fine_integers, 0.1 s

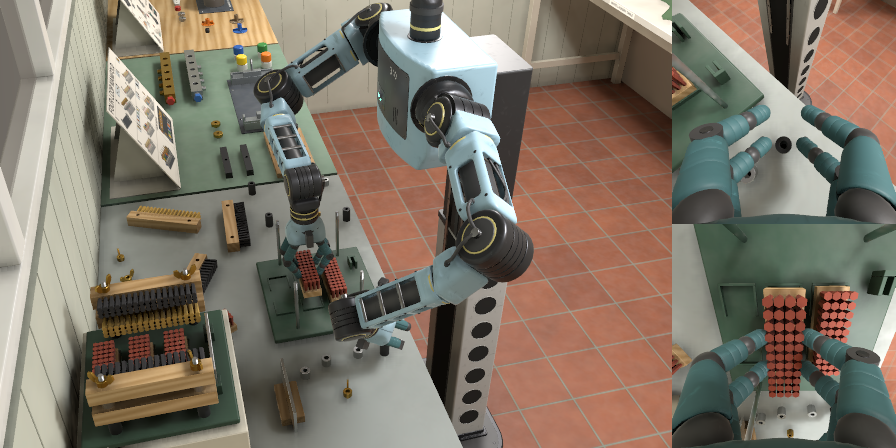R 325 77 89, 0 0 -100, -100 1 0, 28, tips 19 -22 130, 19 23 130, -19 22 130, -19 -22 130. L 204 285 65, -50 -50 -70, -70 71 0, 28, tips 19 24 130, 19 -21 130, -19 -21 130, -19 21 130. Base. Camera 564 1303 1115, -20 -78 -59, -97 25 -1
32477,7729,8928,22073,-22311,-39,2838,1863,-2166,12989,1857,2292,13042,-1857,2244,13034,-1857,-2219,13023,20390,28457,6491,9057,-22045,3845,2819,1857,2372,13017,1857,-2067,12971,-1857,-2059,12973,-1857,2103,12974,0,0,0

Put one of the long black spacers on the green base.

32503,7707,6315,22148,-22223,-28,1367,1859,-127,12151,1857,-1022,11471,-1857,-1042,11347,-1857,949,11469,20458,28414,4566,9016,-22118,3736,3308,1857,2568,13116,1857,-2564,13159,-1857,-2556,13161,-1857,2517,13148,4,-2,0
